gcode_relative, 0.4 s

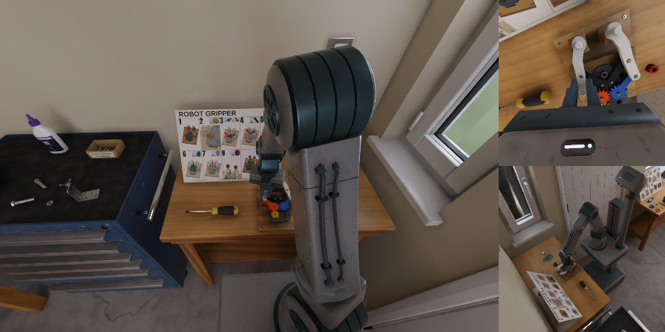R 431 65 76, 0 0 -100, -26 -96 0, 14. Base. Camera 3 146 682, 68 -3 -73, -5 -100 0

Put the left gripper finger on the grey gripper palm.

G91 G1 X0.0 Y0.2 Z-2.7 A0.0 B0.0 C0.0 S29.4
